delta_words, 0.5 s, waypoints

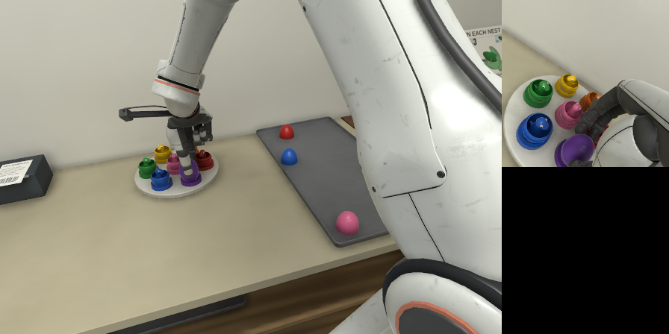R -193 453 724, 0 100 0, -19 0 98, 37, tips 21 36 176, 34 95 178, 9 94 178, -15 60 80, -31 59 73. Base. Camera 521, -3 55 84, 100 6 0

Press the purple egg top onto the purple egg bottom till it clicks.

R right 2 up 6 away 1 open 7t500497500i499503500m500503500r500500500l501499500
